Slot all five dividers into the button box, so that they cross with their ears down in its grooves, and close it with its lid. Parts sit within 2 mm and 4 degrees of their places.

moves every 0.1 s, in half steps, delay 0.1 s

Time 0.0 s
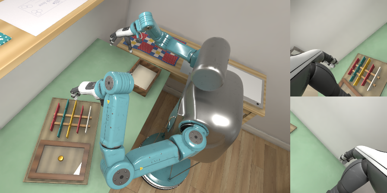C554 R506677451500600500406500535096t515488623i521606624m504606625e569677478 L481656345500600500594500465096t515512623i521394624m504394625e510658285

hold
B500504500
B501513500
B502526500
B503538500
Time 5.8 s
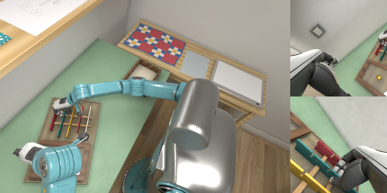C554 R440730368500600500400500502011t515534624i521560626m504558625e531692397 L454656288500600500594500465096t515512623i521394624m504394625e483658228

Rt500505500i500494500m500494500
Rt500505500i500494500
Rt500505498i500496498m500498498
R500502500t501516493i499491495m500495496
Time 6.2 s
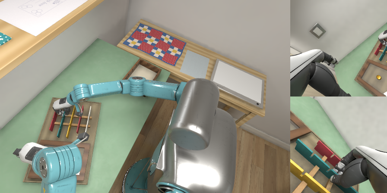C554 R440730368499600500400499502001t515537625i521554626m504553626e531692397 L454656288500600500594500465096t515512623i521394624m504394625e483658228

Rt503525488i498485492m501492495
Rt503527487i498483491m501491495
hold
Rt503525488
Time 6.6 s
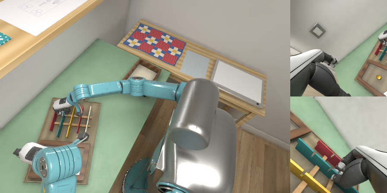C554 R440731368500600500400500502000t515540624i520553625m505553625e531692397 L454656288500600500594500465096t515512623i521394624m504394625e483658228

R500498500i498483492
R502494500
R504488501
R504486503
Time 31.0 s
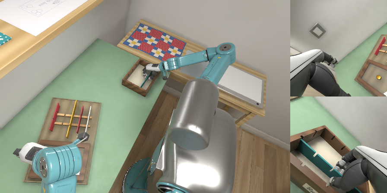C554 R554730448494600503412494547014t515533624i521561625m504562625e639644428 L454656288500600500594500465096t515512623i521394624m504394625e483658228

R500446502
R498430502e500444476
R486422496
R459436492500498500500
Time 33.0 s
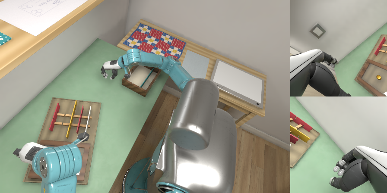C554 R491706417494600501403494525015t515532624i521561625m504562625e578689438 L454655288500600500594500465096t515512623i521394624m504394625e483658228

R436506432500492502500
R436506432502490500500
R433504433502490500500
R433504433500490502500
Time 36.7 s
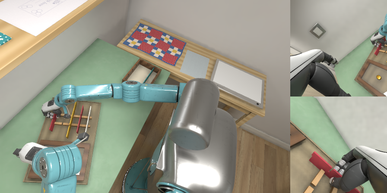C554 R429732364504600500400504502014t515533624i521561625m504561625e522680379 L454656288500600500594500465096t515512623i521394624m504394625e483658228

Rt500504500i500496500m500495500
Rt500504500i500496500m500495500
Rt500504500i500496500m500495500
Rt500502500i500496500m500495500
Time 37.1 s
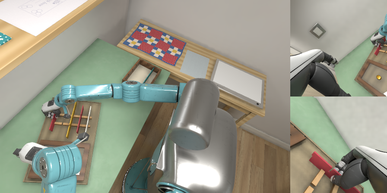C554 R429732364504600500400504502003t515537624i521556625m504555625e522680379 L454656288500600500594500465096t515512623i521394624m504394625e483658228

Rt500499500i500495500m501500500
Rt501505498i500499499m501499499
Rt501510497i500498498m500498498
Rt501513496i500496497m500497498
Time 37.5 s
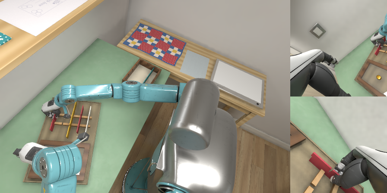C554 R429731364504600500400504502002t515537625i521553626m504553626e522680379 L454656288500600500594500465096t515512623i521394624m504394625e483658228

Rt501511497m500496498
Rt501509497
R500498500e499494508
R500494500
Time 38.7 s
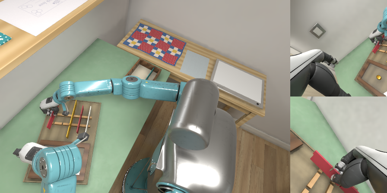C554 R429724364504600500400504502000t515539624i521554625m504554625e521674382 L454656288500600500594500465096t515512623i521394624m504394625e483658228

R516444517500508500500
R531458533500520500500e517476573
R546474545500530500500
R551484552500534502500
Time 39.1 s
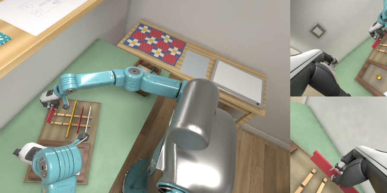C554 R432713368504600500400504509000t515539624i521554625m504554625e523668391 L454656288500600500594500465096t515512623i521394624m504394625e483658228

R549490552500534502500
R549498552500534500500
R549502552500536500500
R551502550502536502500
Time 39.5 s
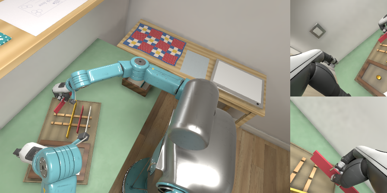C554 R443710379502600499406502533000t515539624i521554625m504553625e529667406 L454655288500600500594500465096t515512623i521394624m504394625e483658228

R551500548502534500500
R551498548502534500500
R551498550502534500500e529496535
R551500550502534500500
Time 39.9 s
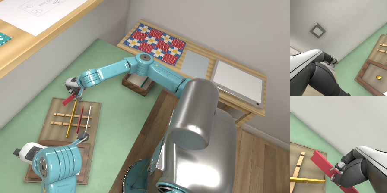C554 R454710389500600500417500556000t515539624i521554625m504553625e536669416 L454656288500600500594500465096t515512623i521394624m504394625e483658228

R553502549502536500500
R554504547502536500500
R554502547502534500500
R554500545502534500500
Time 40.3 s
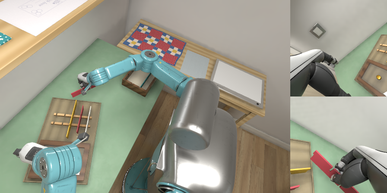C554 R465711400499600501434498575000t515539624i521554625m504553625e542669423 L454656288500600500594500465096t515512623i521394624m504394625e483658228

R554500543502534500500e525496524
R554502543502534498500
R554502545502534498500e525492522
R556502547502536498500e529480523
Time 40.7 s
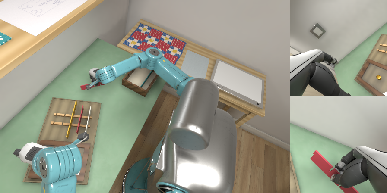C554 R476711409499600503455497589000t515539624i521554625m504553625e548669428 L454656288500600500594500465096t515512623i521394624m504394625e483658228

R556500545502536500500e529468523
R556500543502534500500e529466521
R557500541502534498500e528466518
R559500539502534498500e528466516
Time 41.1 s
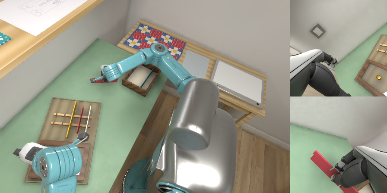C554 R488711418499600504479496598000t515539624i521554625m504553625e554664433 L454656288500600500594500465096t515512623i521394624m504394625e483658228

R559500535502534498500e528468514
R560502533502534498500e528468512
R560502533502536498500t499509497i499494498e528470512
R560502531502536498500e527472510
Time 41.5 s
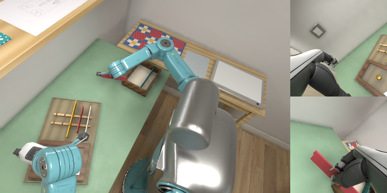C554 R501711426501600506504494600000t515539624i521554625m504553625e561657436 L454655288500600500594500465096t515512623i521394624m504394625e483658228

R561502527502534498500e529472510
R565502524502534498500e531470509
R568504518502534498500e531474509
R571502513502534498500e529478506
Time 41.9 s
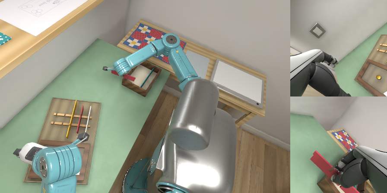C554 R514712432503600507530492595000t515539624i521554625m504553625e567651439 L454656288500600500594500465096t515512623i521394624m504394625e483658228

R571506509500526498500
R569504510500514498500
R565512510
R550516506
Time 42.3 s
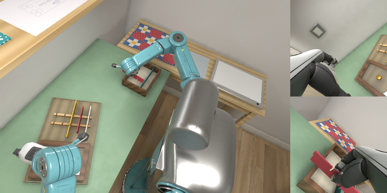C554 R530713435505600507547491588000t515539624i520554625m504553625e577649441 L454655288500600500594500465096t515512623i521394624m504394625e483658228

R534520503
R518522501
R508518501
hold
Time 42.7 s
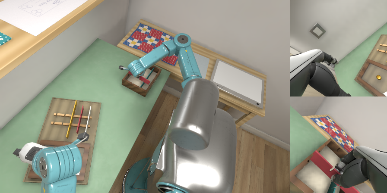C554 R538717436505600507547491588000t515539624i520554625m504553625e583653443 L454656288500600500594500465096t515512623i521394624m504394625e483658228

hold
hold
R502500502498494502500e512494502
R504502503495490503500
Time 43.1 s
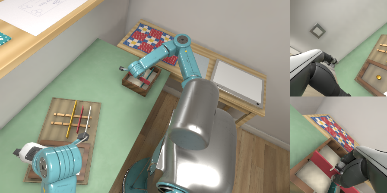C554 R538718436506600507547491588000t515539624i520554625m504553625e583653443 L454656288500600500594500465096t515512623i521394624m504394625e483658228

R504504503497492504500
R504506503
R500508500
R500508500
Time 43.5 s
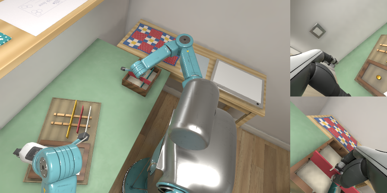C554 R539719436503600506542493590000t515539624i520554625m504553625e587653444 L454655288500600500594500465096t515512623i521394624m504394625e483658228

R500506500
R500506500
R500504500
hold
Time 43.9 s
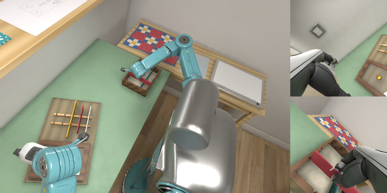C554 R539720436503600506542493590000t515539624i520554625m504553625e586654444 L454656288500600500594500465096t515512623i521394624m504394625e483658228

hold
R500504500
R500506500
R500508500
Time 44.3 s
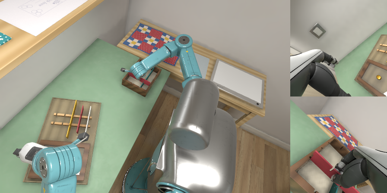C554 R539721436503600506542493590000t515539624i520554625m504553625e586654444 L454656288500600500594500465096t515512623i521394624m504394625e483658228

R500510498
R500512498
R500510498
R500508500
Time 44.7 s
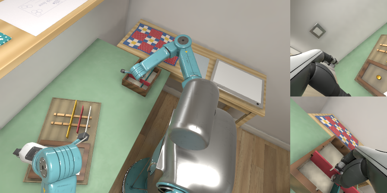C554 R539723436503600506542493590000t515539624i520554625m504553625e586655444 L454656288500600500594500465096t515512623i521394624m504394625e483658228

R500506500
R500504502
hold
R500500500
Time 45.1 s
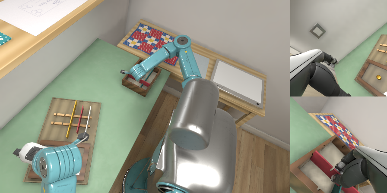C554 R538724436503600506542493590000t515539624i520554625m504553625e585655444 L454656288500600500594500465096t515512623i521394624m504394625e483658228

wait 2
R500502500
R500504500498502500500
R500504500
R500504500
R500506500
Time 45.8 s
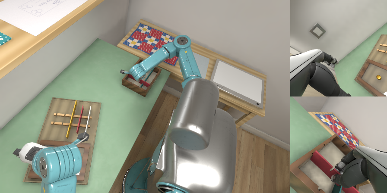C554 R539725436504600505543494590000t515539624i520554625m504553625e585655444 L454656288500600500594500465096t515512623i521394624m504394625e483658228

R500506500
R500508500
R500508500
R502506500
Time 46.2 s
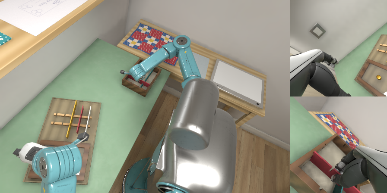C554 R538726436503600505543494590000t515539624i521554625m504553625e585656444 L454656288500600500594500465096t515512623i521394624m504394625e483658228

R502504500
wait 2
R502502500502500498500
R502502500504498499500
hold
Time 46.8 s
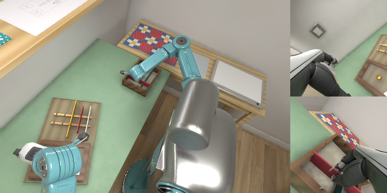C554 R538726436504600506543493590000t515539624i520554625m504553625e584656444 L454656288500600500594500465096t515512623i521394624m504394625e483658228

R504502499
R504502499502500502500
R504504499501500504500
R504506499501500506500
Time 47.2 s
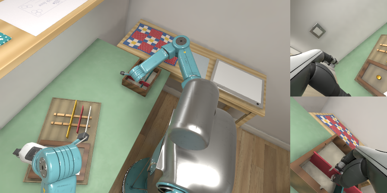C554 R538726436503600507542492590000t515539624i521554625m504553625e584656444 L454656288500600500594500465096t515512623i521394624m504394625e483658228

R504506501501500506500
R504506501502500502500
hold
hold
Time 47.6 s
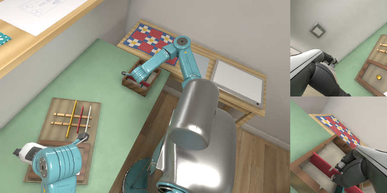C554 R539727436499600509543493590000t515539624i521554625m504553625e586657444 L454656288500600500594500465096t515512623i521394624m504394625e483658228

hold
R502502500502500502500
R502500500504500503500
R502498500503500505500
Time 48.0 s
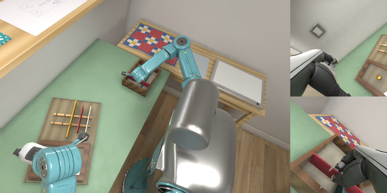C554 R539727436499600509543492590000t515539624i521554625m504553625e586657444 L454656288500600500594500465096t515512623i521394624m504394625e483658228

R502496498503500507500
R502496498505500507500
R504496499505500507500
R504498499503500507500
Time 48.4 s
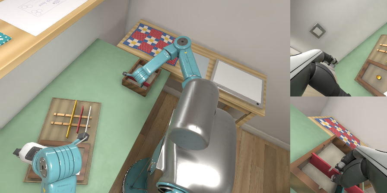C554 R539726436494599513543491590000t515539624i521554625m504553625e587657444 L454655288500600500594500465096t515512623i521394624m504394625e483658228

R502498498501500504500
R502498500502500502500
hold
hold
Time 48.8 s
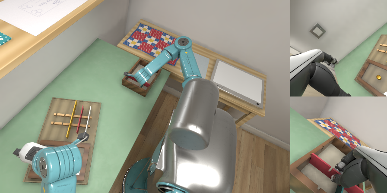C554 R539726436492599514543491590000t515539624i521554625m504553625e588657444 L454656288500600500594500465096t515512623i521394624m504394625e483658228

R500498500
R500498500502500502500
R498496500
R500498500501500504500
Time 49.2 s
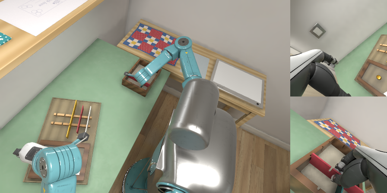C554 R539725436491598515543491590000t515539624i520554625m504553625e588657444 L454656288500600500594500465096t515512623i521394624m504394625e483658228

R498498500
hold
hold
R500500500
hold
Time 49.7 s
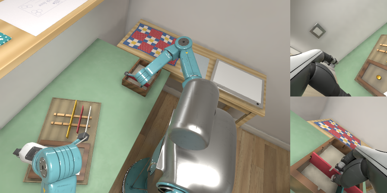C554 R539725436489598515544491590000t515539624i520554625m504553625e588657444 L454656288500600500594500465096t515512623i521394624m504394625e483658228

hold
R502502502498500498500
R502502502496500497500
R500502500496500497500
R498502500498500498500
R498502500499500496500e492492499
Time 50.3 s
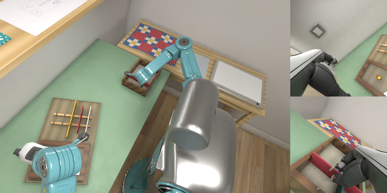C554 R539725436491599513543492590000t515539624i520554625m504553625e589657445 L454656288500600500594500465096t515512623i521394624m504394625e483658228

R498504500
R498504500498500498500
hold
hold
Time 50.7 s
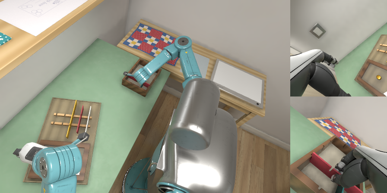C554 R539726436493599512543492590000t515539624i520554625m504553625e587656444 L454656288500600500594500465096t515512623i521394624m504394625e483658228

hold
R502500500
hold
R502502500
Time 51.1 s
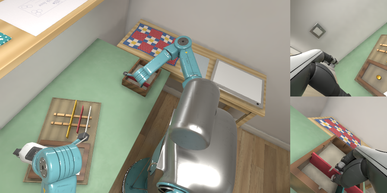C554 R539726436493599512543492590000t515539624i520554625m504553625e587657444 L454656288500600500594500465096t515512623i521394624m504394625e483658228

R500504500502502502500
R500504500
R500504500
R500504500
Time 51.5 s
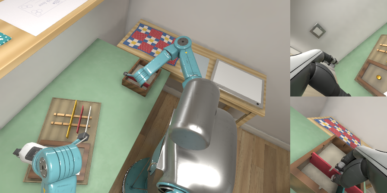C554 R539727436492599513544492589000t515539624i520554625m504553625e587657444 L454656288500600500594500465096t515512623i521394624m504394625e483658228

R500506500
hold
hold
hold
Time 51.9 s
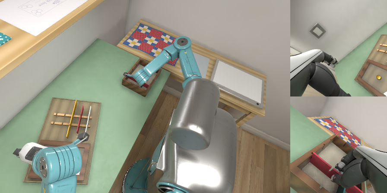C554 R539728436492599513544492589000t515539624i520554625m504553625e587657444 L454656288500600500594500465096t515512623i521394624m504394625e483658228

R500502500
R500504500498498500500
R500506500
R502506500
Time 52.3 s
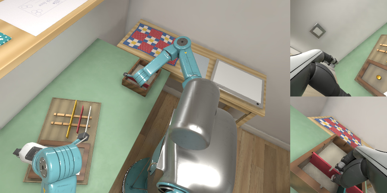C554 R539728436492599512544492590000t515539624i520554625m504553625e587657444 L454656288500600500594500465096t515512623i521394624m504394625e483658228

R500506500
R500508500
R502508500
R502506498
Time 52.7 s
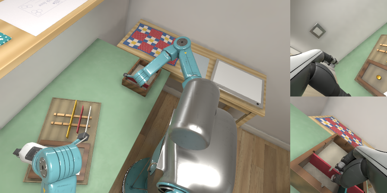C554 R539730436492599512543493590000t515539624i520554625m504553625e587658444 L454656288500600500594500465096t515512623i521394624m504394625e483658228

R502504498
hold
hold
Rt501507498i500496499m500497499
